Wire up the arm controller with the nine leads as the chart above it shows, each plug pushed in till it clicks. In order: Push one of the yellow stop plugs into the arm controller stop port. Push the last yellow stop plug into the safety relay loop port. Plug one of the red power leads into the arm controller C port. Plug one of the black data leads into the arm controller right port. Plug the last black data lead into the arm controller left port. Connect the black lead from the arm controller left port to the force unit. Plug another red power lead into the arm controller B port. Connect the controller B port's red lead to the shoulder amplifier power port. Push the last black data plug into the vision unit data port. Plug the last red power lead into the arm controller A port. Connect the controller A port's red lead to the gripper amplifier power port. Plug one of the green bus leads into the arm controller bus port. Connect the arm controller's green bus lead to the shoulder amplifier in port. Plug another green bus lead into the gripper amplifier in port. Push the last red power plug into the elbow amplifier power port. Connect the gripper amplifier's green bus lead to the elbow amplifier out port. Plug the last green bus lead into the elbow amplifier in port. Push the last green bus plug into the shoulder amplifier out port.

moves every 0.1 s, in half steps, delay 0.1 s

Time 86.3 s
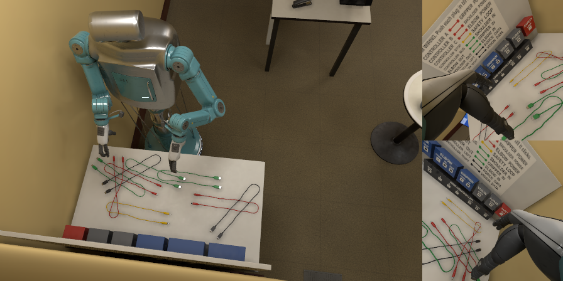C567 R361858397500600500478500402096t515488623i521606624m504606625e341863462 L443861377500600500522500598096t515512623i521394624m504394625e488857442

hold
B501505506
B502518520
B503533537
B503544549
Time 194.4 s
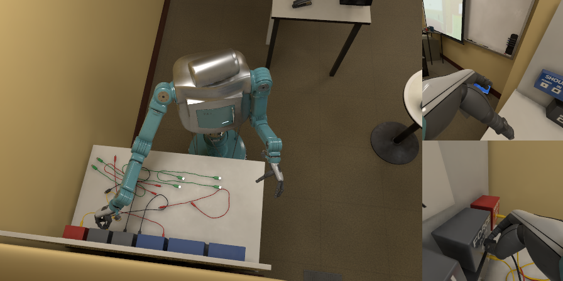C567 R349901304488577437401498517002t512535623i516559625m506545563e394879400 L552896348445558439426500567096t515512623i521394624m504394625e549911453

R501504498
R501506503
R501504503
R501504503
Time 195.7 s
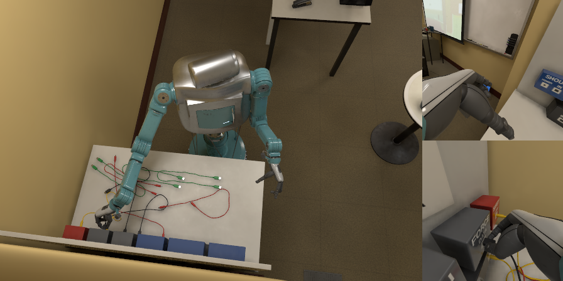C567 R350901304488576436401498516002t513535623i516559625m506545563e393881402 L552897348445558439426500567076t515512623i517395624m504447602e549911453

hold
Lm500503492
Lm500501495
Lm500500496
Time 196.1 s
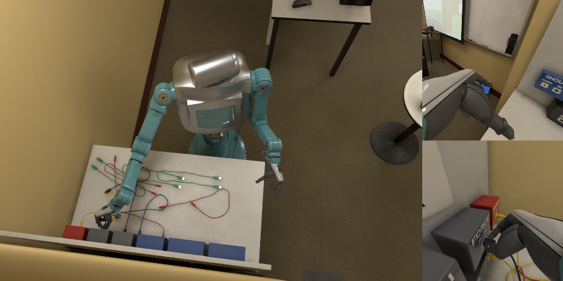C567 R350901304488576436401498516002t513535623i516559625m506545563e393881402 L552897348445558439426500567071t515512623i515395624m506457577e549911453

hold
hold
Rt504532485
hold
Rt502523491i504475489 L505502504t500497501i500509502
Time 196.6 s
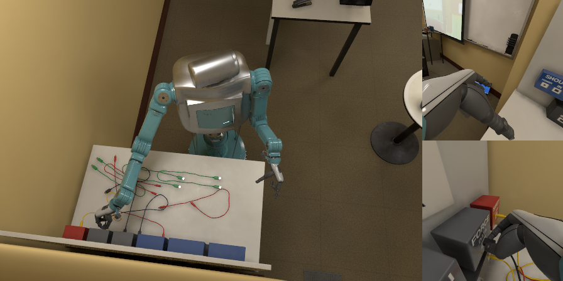C567 R349901304488576436401498516002t513535623i516559625m506545563e393881402 L552897348445558439426500567072t515512623i515395624m506456575e549911453

Rt501507498i501492498 L521508520503504499500t500491502i500514502e547502522
R502502501t500499500i499501500 L542514537504508495500t500489501i500516497e599498546
Rt500499500i499501500 L565522558506512494500t500489500i500512493e615490566
Rt500498500i499501500 L578528570509514492500t500491498i500511486e604482579
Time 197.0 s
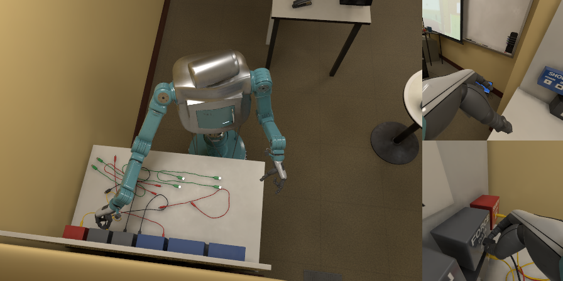C567 R350901304488576436401498516005t513534624i516562626m506545563e393881402 L561900355444561444429500571052t515501625i515413622m506456575e565910462

Rt500498500i500501500 L586530577509518491500t500491493i501511485e590474585
R499498504t500493500i499505499m500500502 L586528577509518491500t500488486i501510489e579466585
R503490522t501492501i499509499m500499505 L579528573508516490500t500489484i501510495e564462578
R508480547497500501500t502493501i499507499m500499504 L569524563507514492500t501489488e547466566
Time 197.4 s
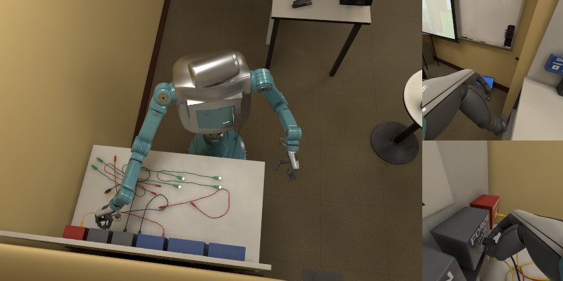C567 R350901306488576436401498515012t513528624i515566625m506544565e392882404 L578906372443568455438500579031t516487612i516426608m506456575e582903480

R516468571491496503500i500503500m500499507e468540571 L553518549504510493500t501488494i501505500
R534462581482492503500m500500504e468546590 L535512533503506497500t501489498i500505500
R561466577478490501500m500500503e483548587 L518508516503504499500t500496500i500501500
R586476565478488501500m500500502 Lt500498499i501505498m500500498
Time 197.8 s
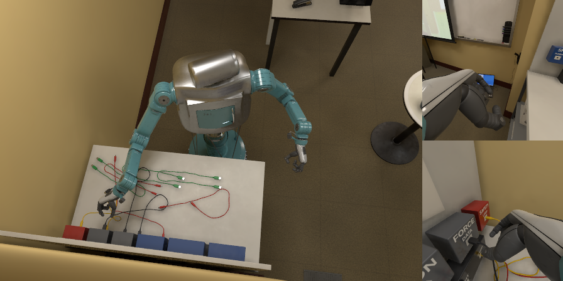C567 R358893322490568427401498511017t515525625i515570625m506544570e387892421 L586909380442571460443500582016t517476607i517432608m506456574e586899487

R602486547481486500500m500500502 Lt500503500i500501500m500501500
R609494534484484499500m500500502e528536543 Lt500498499
R614500525485484499500m500500502e531530534 L500500500i500501500m500500501
R616506520487484500500m500500502e536528525 Lt501490497i502509497m500500498
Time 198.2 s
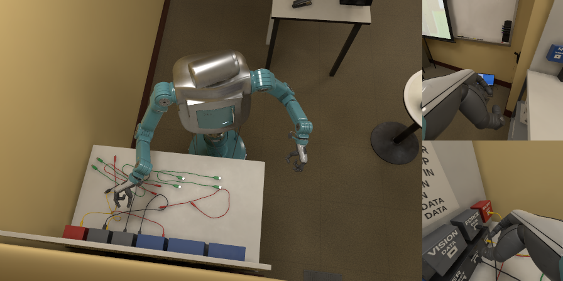C567 R380891330499558419400498500017t515524625i515570625m507543573e392900431 L587909380442571460443500582015t517475606i517433607m506457574e586899487

R616508513490484499500e540526518 Lt501498500i500500501m500499500
R615508509490484499500e542524512 Lt500497500i500502500m500500499
R615510509492484497500e544520506 Lt500502502i499495502m500500501
R616512507494484498500e547518503
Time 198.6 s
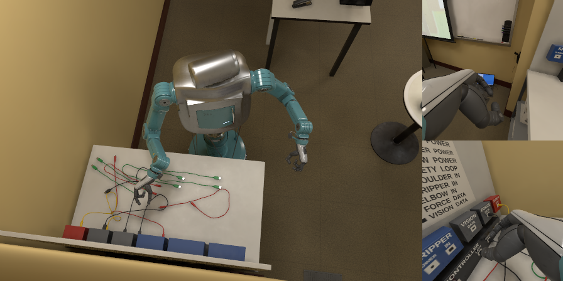C567 R406893333509552415401499489017t515524625i515570625m507543574e401905434 L587909380442571460443500582010t517471606i518436607m506457573e586899487

R614510505496484499500e549516498
R614510505501484498500e551514492 Lt500501500
R613512504503484499500e553510488
R611512503504486499500e554508484
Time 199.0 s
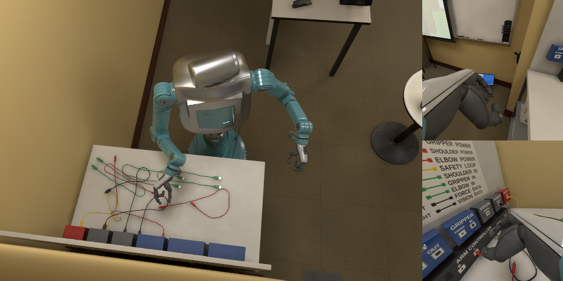C567 R430895334518552416402499478017t515524625i515570625m507543574e413908432 L587909380442571460443500582012t517472607i518434608m506457574e586899487

R601510502506488500500e543502479
R586506501506488500500e523492468
R567506501508492501500e506486462
R548506501508494503500e502486463
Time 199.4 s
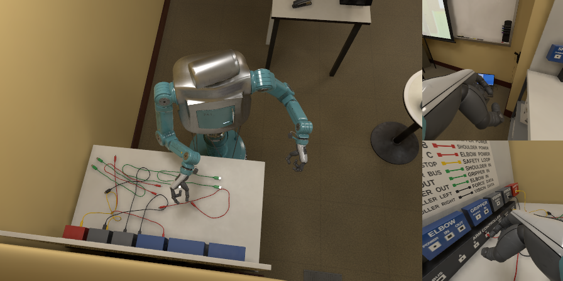C567 R449897335524556421404500471017t515524625i515570625m507543574e419907426 L587909380442571460443500582012t517472606i518434608m506457574e586899487

R525502500506496502500e501492479
hold
hold
hold
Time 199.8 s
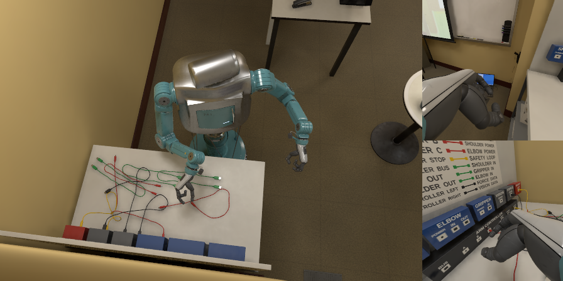C567 R453897335525558422405500469017t515524625i515570625m507543574e419906423 L587909380442571460443500582012t517472606i518434608m506457574e586899487

B500500499
B500498490
B499494474
B498489457
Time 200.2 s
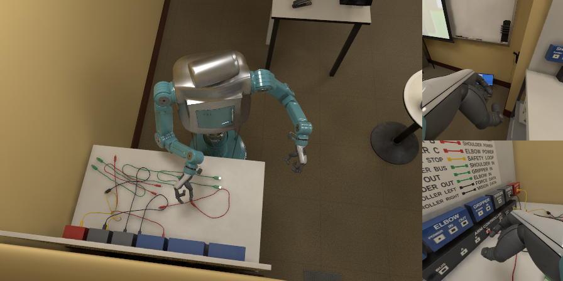C567 R447897336522558421404500473017t515524625i515570625m507543574e416906426 L583909377441571462446500584012t517472606i518434608m506457574e586899483

B498486445
B498485438
B498485436
B497485439
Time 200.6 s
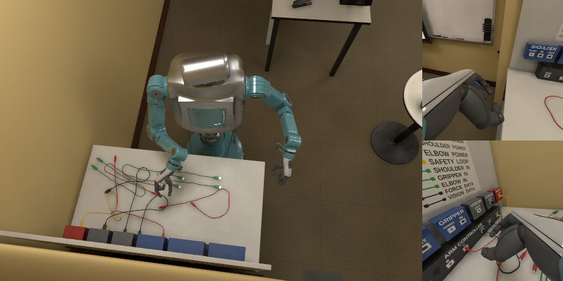C567 R416897346508558419400500491017t515524625i515570625m507543574e402906440 L556909361435571474463500593012t517472606i518434608m506457574e579899465

B498487447
B499490459
B499494475
B499498489
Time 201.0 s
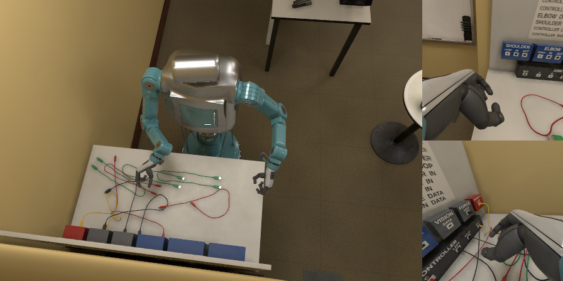C567 R395897356497558418400500504017t515524625i515570625m507543574e394906451 L536909353432572483475500597012t517472606i518434608m506457574e573899453

B501498488
B502494474
B502489457
B503486444
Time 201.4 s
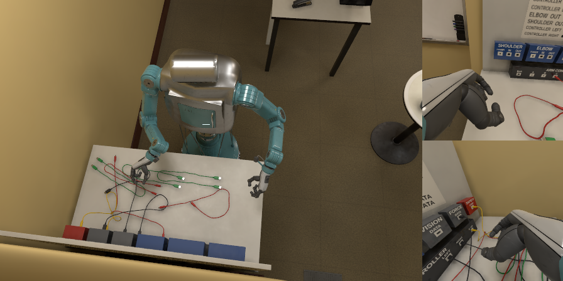C567 R384897363490558419401500512017t515524625i515570625m507543574e390906457 L525909348431571488483500598012t517472606i518434608m506457574e568899446

B503485437
B503484436
B503485440
B502488449
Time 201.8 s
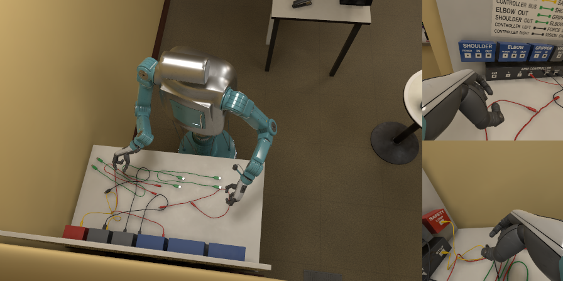C567 R357897383475558422405500530017t515524625i515570625m507543574e381906474 L492909341430571501502500600012t517472606i518434608m506457574e554899428

B501491462
B501495478
B501498490
B502497486
